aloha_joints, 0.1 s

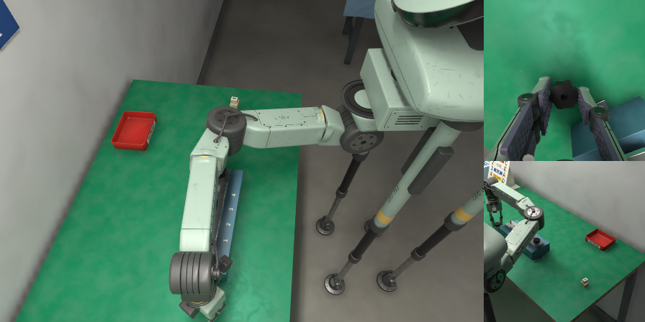R joints -5 100 -84 83 -81 97 -143, 617 421 42, 0 0 -100, 78 -63 0, 33. Torso joints 554. Base. Camera 528 599 857, 1 -58 -81, -100 0 -2
[-0.090, 1.742, -1.466, 1.441, -1.408, 1.700, -2.487, 0.27, 0.554, 0.000, 0.000, 0.000]

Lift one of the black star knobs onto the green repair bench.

[-0.080, 1.719, -1.484, 1.462, -1.428, 1.674, -2.481, 0.00, 0.554, 0.000, 0.000, 0.000]
